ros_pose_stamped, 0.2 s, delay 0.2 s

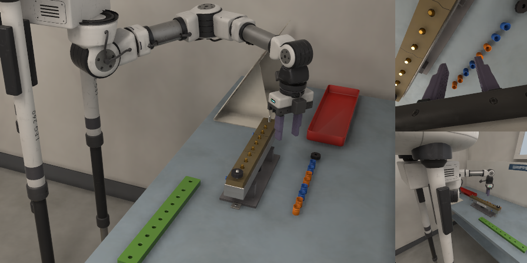R 757 87 153, 1 1 -100, 68 73 1, 44. Base. Camera 919 -1130 797, -28 83 -47, 94 34 3
pose: {position: {x: 0.7574, y: 0.0872, z: 0.1526}, orientation: {x: 0.367, y: 0.930, z: 0.007, w: 0.001}}
gripper: {position: 0.0438}
base: {forward: 0.0000, left: 0.0000, turn_left: 0.000}

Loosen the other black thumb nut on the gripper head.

pose: {position: {x: 0.7317, y: 0.0306, z: 0.1527}, orientation: {x: 0.751, y: 0.661, z: 0.003, w: -0.002}}
base: {forward: -0.0001, left: 0.0001, turn_left: 0.000}
